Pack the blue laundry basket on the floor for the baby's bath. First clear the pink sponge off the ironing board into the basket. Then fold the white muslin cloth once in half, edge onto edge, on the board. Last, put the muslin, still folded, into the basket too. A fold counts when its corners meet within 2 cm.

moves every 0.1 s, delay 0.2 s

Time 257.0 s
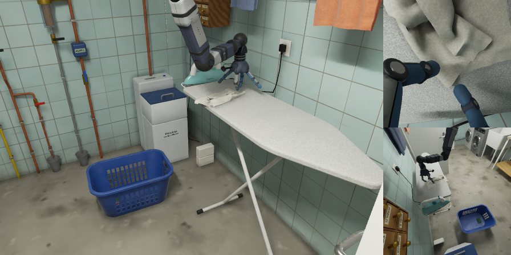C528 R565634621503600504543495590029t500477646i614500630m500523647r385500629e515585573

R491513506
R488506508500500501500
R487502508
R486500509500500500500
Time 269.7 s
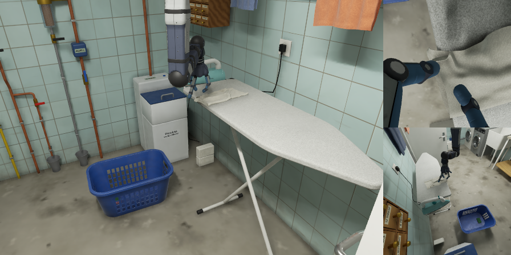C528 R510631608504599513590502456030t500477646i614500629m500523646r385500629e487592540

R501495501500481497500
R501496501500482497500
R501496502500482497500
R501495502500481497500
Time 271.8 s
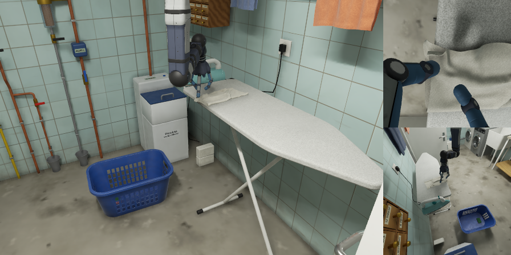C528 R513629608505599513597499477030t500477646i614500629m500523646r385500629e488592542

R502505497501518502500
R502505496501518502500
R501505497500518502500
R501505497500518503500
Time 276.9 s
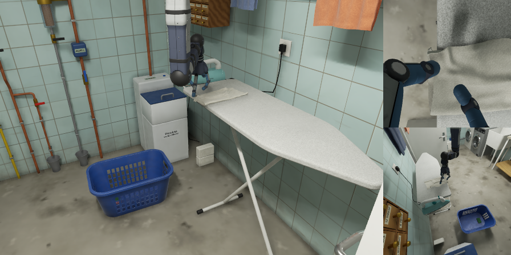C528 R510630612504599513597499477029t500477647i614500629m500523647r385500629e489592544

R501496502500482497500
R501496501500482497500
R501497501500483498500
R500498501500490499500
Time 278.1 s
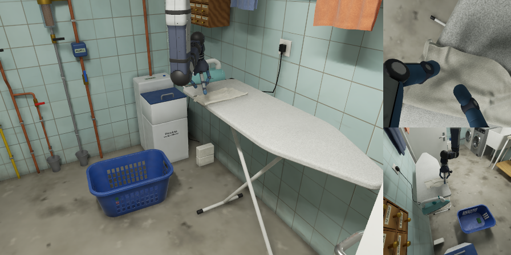C528 R512627613504599514597493521029t500477647i614500629m500523647r385500629e489592545

R557502507497492497500
R558503506496492498500
R558505506495492499500
R557507504494492501500
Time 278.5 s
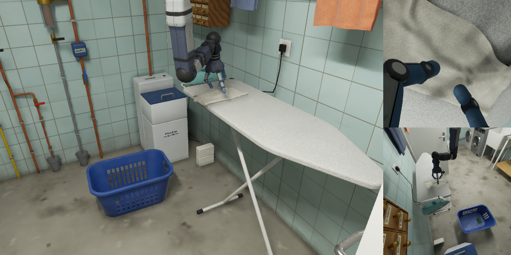C528 R535628615507599512594490533029t500477647i614500629m500523647r385500629e494592555

R557509504493492503500
R557512503493491504500
R553512502495492503500
R533508501498495501500
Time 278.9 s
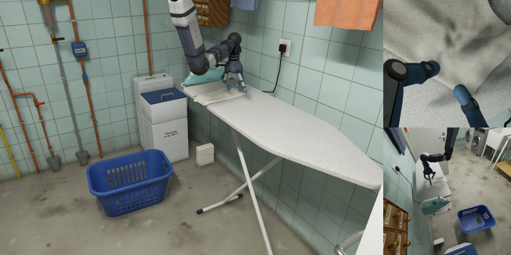C528 R562633617501600502589498546029t500477647i614500629m500523647r385500629e514586571

R512503500
hold
hold
R499507501
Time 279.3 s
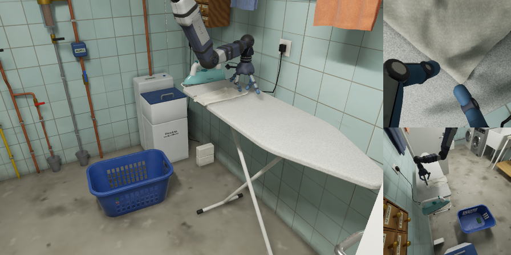C528 R571635617500600500586500550029t500477647i614500629m500523647r385500629e520582574

R498513502
R498516501
R499513501500500500500
R498499501
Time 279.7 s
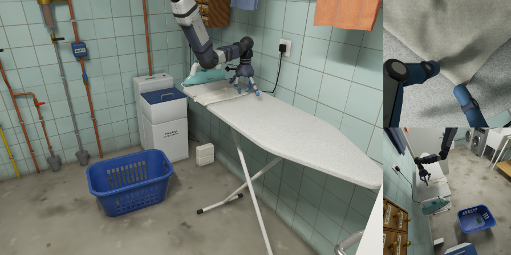C528 R570638617500600500586500550029t500477647i614500629m500523647r385500629e520583574

R496484499
R487481492
R475486484
R463493476501500498500
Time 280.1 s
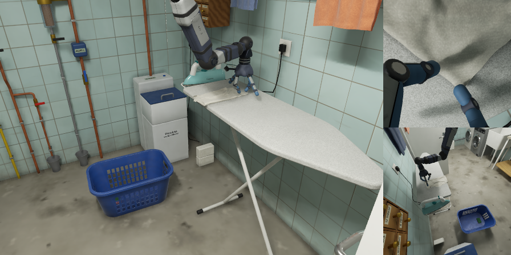C528 R568635616500600500586499550029t500477647i614500629m500523647r385500629e518584572

R455498471503500497500
R451501467503500498500
R452501469502500498500
R457501472
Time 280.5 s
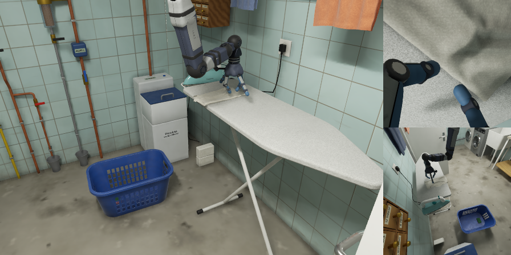C528 R553633607504600503586495550029t500477647i614500629m500523647r385500629e506589563

R464502476500500501500
R476507484498500503500
R485512491496500504500
R493509497497500503500
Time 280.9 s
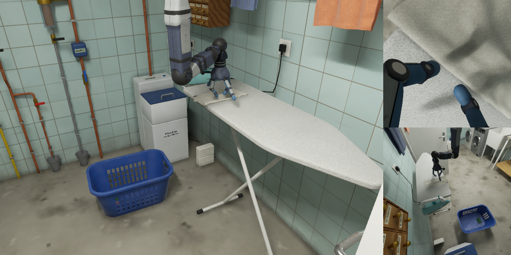C528 R536634595504600504586494550029t500477647i614500629m500523647r385500629e490592548

hold
hold
hold
R500505500
R498511501499501501500
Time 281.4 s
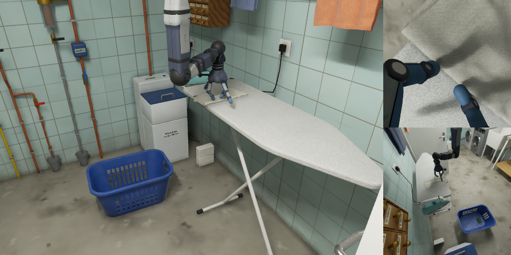C528 R533637594501600501586499550029t500477647i614500629m500523647r385500629e488592546

R497512501499502501500
R497509501500502500500
R495506498
R493503496
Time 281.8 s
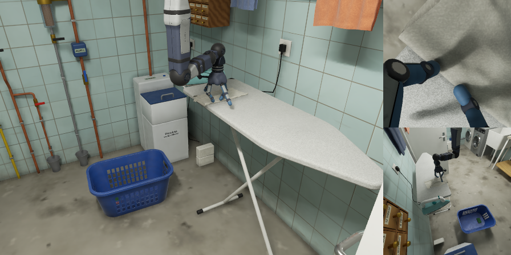C528 R532640594500600500587500549029t500477647i614500629m500523646r385500629e488592546

R491501495t500498500
R490501495
R491501496t500497500
R492501496
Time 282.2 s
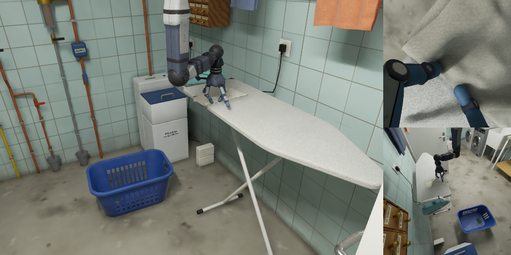C528 R530642593500600500588499548028t500479646i614500629m500523647r385500629e486592544

R495501497t500498501
hold
R499501499t500502499m500495498
Rt500506498i496500504m500489496r503500502
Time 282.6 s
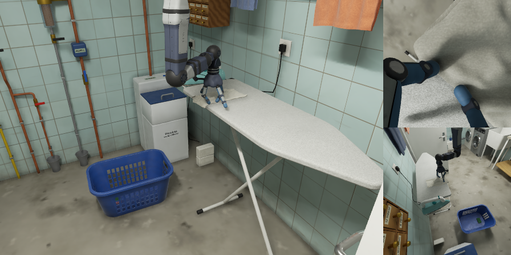C528 R527642592501600501588499548031t500477646i614500629m500524647r385500629e484592541

Rt500508497i494500505m500487495r507500506
R500500500i494500505
Rt500502499i494500505m500497499r506500505
Rt500499501i494500505m500501501r506500505
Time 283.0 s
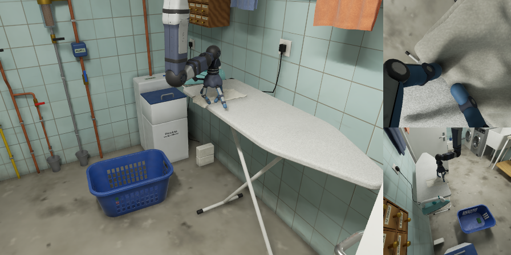C528 R527642592500600500588500548018t500482645i611500632m500515644r388500632e484592541

Rt500498502i494500504m500504503
R500499500t500497502i499500500m500505503r501500500
R499489500502500498500i503500497r497500498
R497476501505501496500t500499501i502500498r495500496
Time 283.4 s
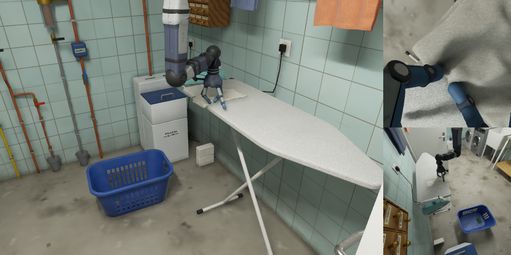C528 R527642592500600500588500548015t500483645i603500639m500514644r396500638e484592541

R487471506507504496500t500498501i510500492m500505501r492500494
R477474512508507497500t500496501m500506501r494500495
R467477518508511499500
R462478522508514502500r495500496
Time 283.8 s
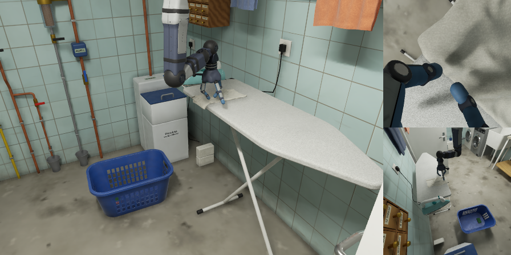C528 R523632594506600508589491544022t500480646i609500633m500519646r393500635e482591536

R471485516505511503500r495500495
R487494507
Rr498500498
hold
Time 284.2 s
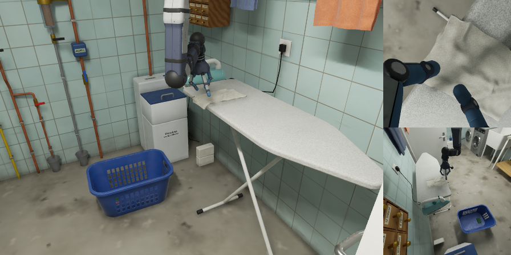C528 R511625601507599515595489529029t500477647i614500629m500522646r388500631e484591534

hold
hold
B497502500
B489507500
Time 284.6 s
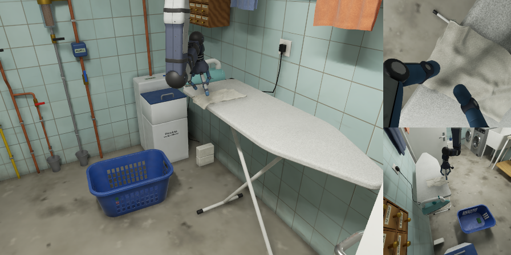C528 R510625601506599515595490529029t500477647i614500629m500522646r385500629e485591534

B480513500
B472520501
B464526501
B457531501
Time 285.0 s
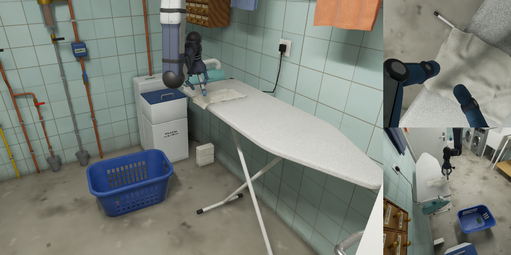C528 R504625600506599515595490529029t500477647i614500629m500522646r386500629e476591534

B452534501
B448536501
B445538501
B444539501
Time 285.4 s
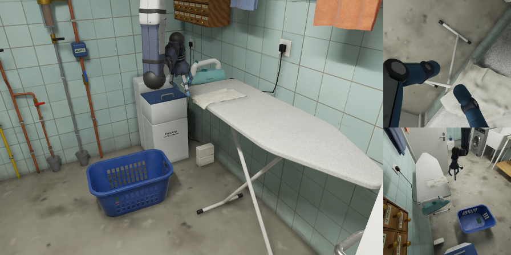C528 R484625600506599515595490529029t500477647i614500629m500522646r386500629e458591533

B445539501
B447538501
B450536501
B455532501
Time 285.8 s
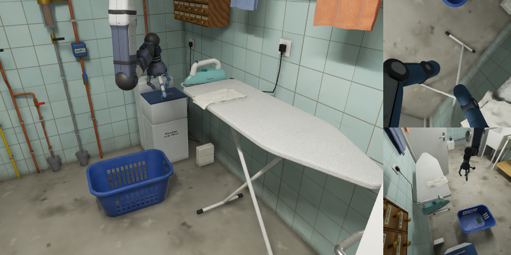C528 R451625598506599515595490529029t500477647i614500629m500522646r386500629e423591532

B461528501
B468523501
B476517500
B484511500
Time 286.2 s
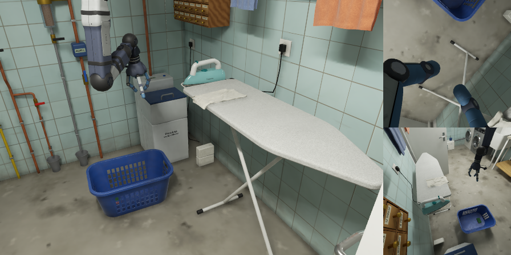C528 R428625597506599516595490530029t500477647i614500629m500522646r386500629e401591531

hold
hold
hold
hold
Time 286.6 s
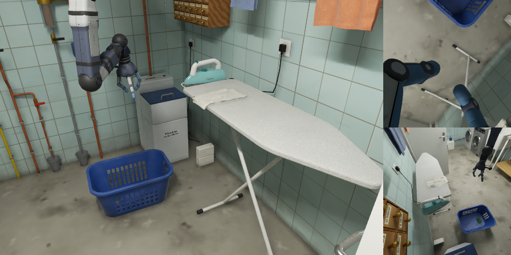C528 R421625597506599516595490530029t500477647i614500629m500522646r386500629e396591530

hold
Rm500501500
Rt500492503i497500503m500508503r503500503
Rt500475506i489500509m500527506r512500509
Rt500454504i479500514m500548503r521500514
Rt500454500i476500514m500552498r524500514
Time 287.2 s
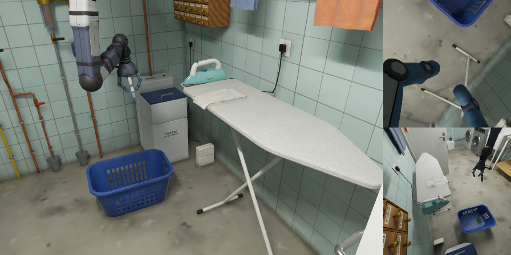C528 R422625597506599516595490530038t500473649i613500631m500527648r387500630e397591530

Rt500467495i482500509m500539494r518500509
Rt500480495
Rt500488496r504500502
hold
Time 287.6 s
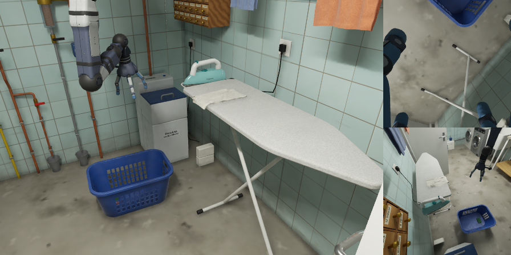C528 R422625597506599516595490530137t500424651i590500645m500578649r410500645e397591530

R501500500500501500500t500503499i497500501m500499500r503500501
R504501499502507500500t500510499i494500500m500495500r506500500
R509502497503514501500t500512500i491500500m500492500r509500500
R511502496504518501500t500510500i490500500m500490500r510500500
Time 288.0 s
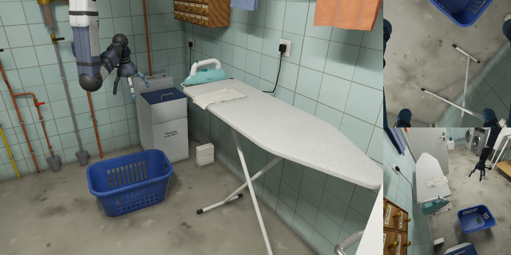C528 R422625597506599516595490529150t500414647i586500646m500585647r414500647e396591530

R512502497504519500500t500507500i490500500m500490500r510500500
R512502497505519500500t500506500i490500500m500490500r510500500
R512502497505519501500t500504500i489500500m500489500r511500500
R511502496505518501500t500505500i489500500m500489500r511500500
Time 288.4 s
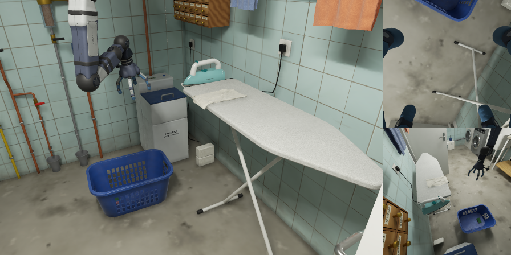C528 R427626596510598519599490502127t500429647i573500647m500572647r428500647e393590528

R512501497505518501500t500506500i489500500m500489500r511500500
R512501496505518501500t500507500i489500500m500489500r511500500
R512502497505519501500t500507500i488500500m500489500r511500500
R511503496505519501500t500508500i488500500m500488500r511500500
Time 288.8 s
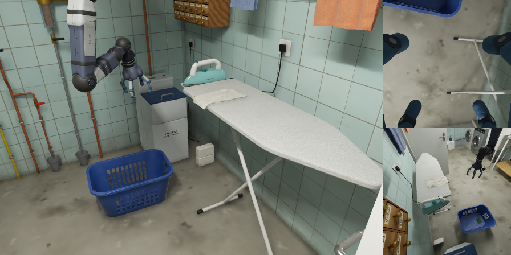C528 R431626595513596523597493477110t500435647i561500647m500561647r439500647e391590526

R512502497505518501500t500508500i488500500m500488500r512500500
R512502496505518501500t500508500i495500500m500494500r506500500
R512502497505518501500t500508500i495500500m500495500r505500500
R511502496505518501500t500509500i496500500m500496500r504500500
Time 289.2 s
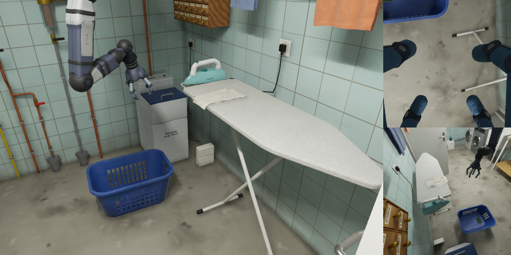C528 R436627593518595526587497451086t500445647i547500647m500547647r452500647e388589525

R512502497506518501500t500501500i498500500m500498500r502500500
R512502496506518501500t500504499i492500498m500492498r508500498
R512502497506518501500t500502500i499500500m500499500r501500500
R511502497507518501500t500505500
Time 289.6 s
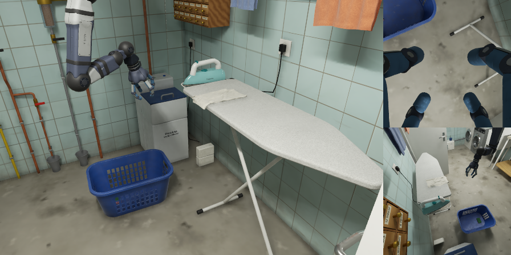C528 R442628592524593528568505427073t500453647i542500647m500542647r458500647e385588525

R512502496507518501500t500502500i499500500m500499500r501500500
R512502496507518502500t500507499i490500498m500491498r510500498
R512502497507518502500t500502500i501500500m500501500r499500500
R512502497507517501500
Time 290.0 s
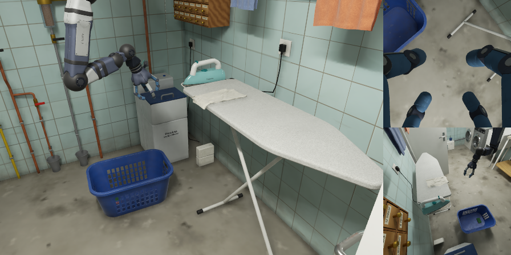C528 R447629590530591530546514412066t500457647i539500646m500539646r461500646e383588525

R512503496507517501500
R512503496507517502500
R512503497508517502500r499500500
R513503497508517502500
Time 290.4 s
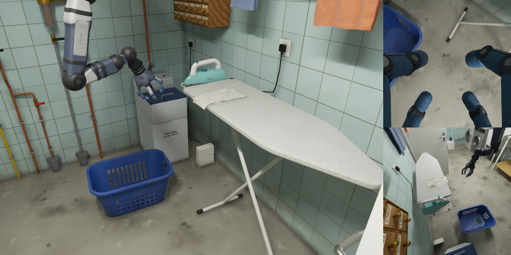C528 R452630589535588531522525406065t500459647i540500646m500540647r460500647e381588526

R513504496508517501500e496499502
R518505496509514496500e489498503
R522509495510510491500
R524511495510508487500
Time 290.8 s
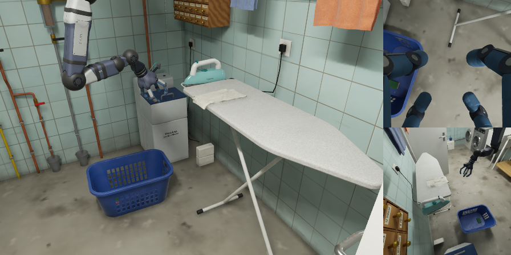C528 R458631588542585532498536407065t500459647i541500646m500541647r459500647e380587527

R525512495510507485500
R526514495510506484500
R526515496510506483500
R526516499510505483500
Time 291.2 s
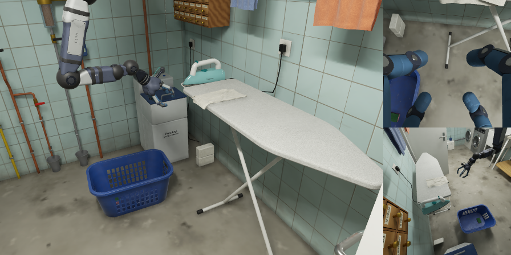C528 R468635587558573537495549413065t500459647i541500646m500541647r459500647e375586527

R526515501510505484500
R524514504509503483500
R523513506508501482500
R522513507508501482500
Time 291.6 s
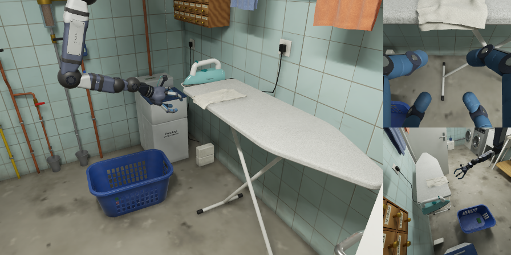C528 R480641586575551541501562421065t500459647i541500646m500541647r459500647e376587531

R522512509508501482500
R521511511508500483500
R521510511508500484500
R514507507506500489500
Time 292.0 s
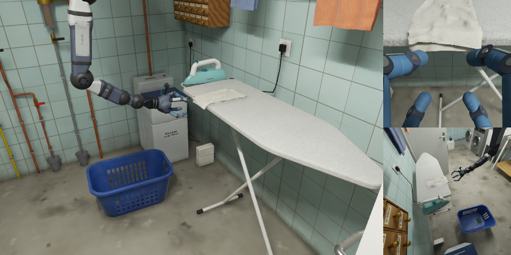C528 R489646589586525544516569429065t500459647i541500646m500541647r459500647e388591537

hold
hold
hold
R498500508500498500500t500501500m500499500r501500500
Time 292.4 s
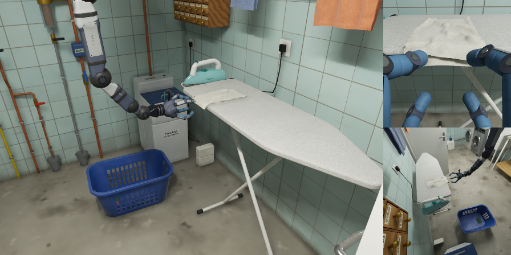C528 R496648592589507546528571435065t500459647i541500646m500541647r459500647e402592544

R496499517500495500500t500504500i496500500m500496500r504500500
R495499521500494500500t500505500i495500500m500495500r505500500
R495500521500494500500t500501500i499500500m500499500r501500500
R495500522500494500500t500505499i494500499m500493499r507500499
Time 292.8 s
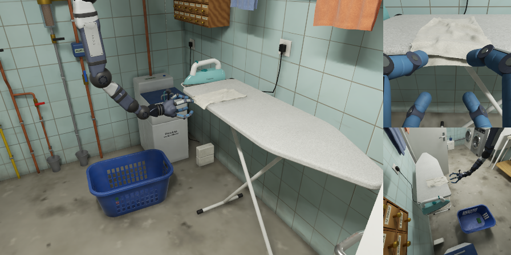C528 R495648596587507549530571436063t500461647i540500646m500540647r460500647e403592545

R495499522500494500500t500501500i499500500m500499500r501500500
R494499521500495500500t500504499i495500499m500495499r505500499
R495499519499495500500t500499500i501500500m500502500r499500500
R497500512
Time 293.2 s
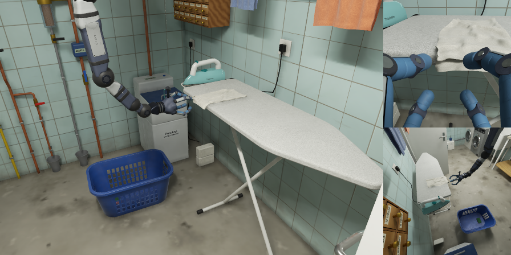C528 R492648606582507557536571439053t500465646i536500646m500535646r465500646e405592547

R499500504
Ri501500501
hold
hold
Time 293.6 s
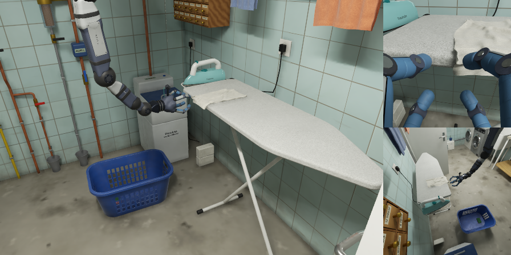C528 R491648611580507559538570440055t500465646i536500646m500536646r465500646e406592547

R504500502
R508500504
R510500506
R510501505
R510500505
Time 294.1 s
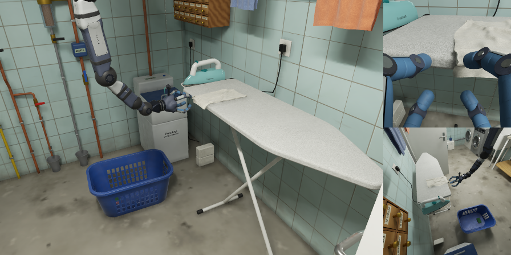C528 R492648611580507559538570440056t500464646i536500647m500536646r465500646e408592549

R510500505500501500500
R509501505
R509500505
R506500503
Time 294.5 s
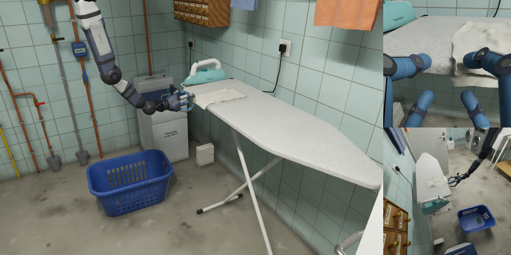C528 R497648614581507559538570440056t500464646i536500647m500536646r465500646e414591553

hold
hold
hold
R501502500t500501501i498500500m500499501r501500501
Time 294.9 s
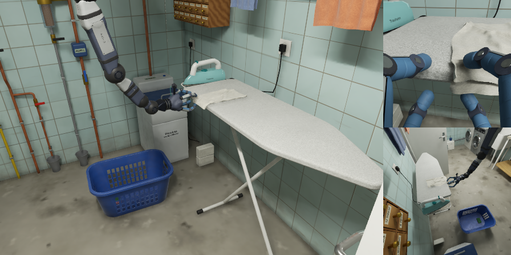C528 R499648615581507559538570440056t500464646i536500647m500536646r465500646e415590554

R501503500t500504501i494500500m500496501r504500501
Rm500495500
Rt500506500i494500500m500494500r506500500
R500499500t500506500i494500500m500494500r506500500
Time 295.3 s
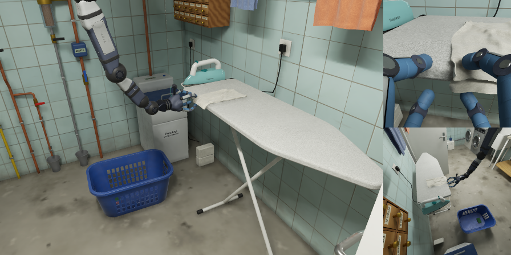C528 R499649615581507559538570440050t500468647i532500647m500533647r467500647e417590555

R500498500t500506500i494500500m500494500r506500500
R500498500t500506500i494500500m500494500r506500500
R500497500t500506500i494500500m500494500r506500500
R500497500t500506500i494500500m500494500r506500500
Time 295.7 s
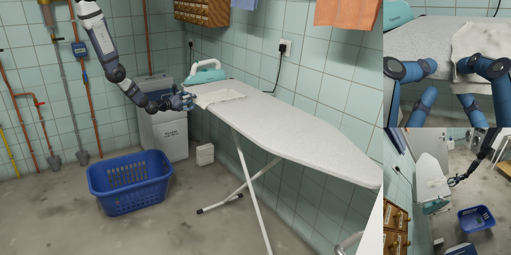C528 R499648615581507559538570440036t500475647i526500647m500527647r474500647e416590554

R500498499t500506500i494500500m500494500r506500500
R500498499t500506499i494500499m500494499r507500499
R499498499t500506499i494500499m500494499r507500499
R498498500t500506500i494500500m500494500r506500500
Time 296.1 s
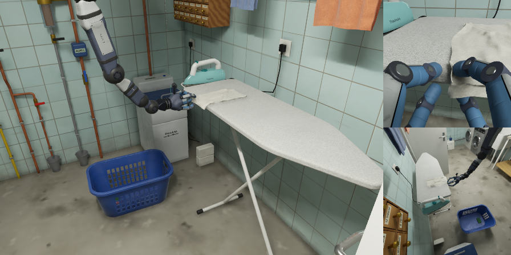C528 R499647615581507559538570440023t500481647i520500647m500521647r480500647e415591553

R498497500i495500500m500495500r505500500
R498497499t500505500i495500500m500495500r505500500
R498498499t500505500i494500500m500494500r506500500
R499498499t500505500i495500500m500495500r506500500
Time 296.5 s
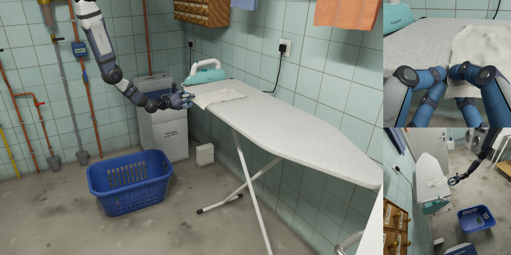C528 R499646615581507559538570440010t500488647i513500647m500514647r487500647e413591552

R499498499t500506500i494500500m500494500r506500500
R499498499t500507499i492500499m500493499r507500499
Rt500508498i491500498m500491498r509500500
Rt500504498i495500498m501489499r509500501
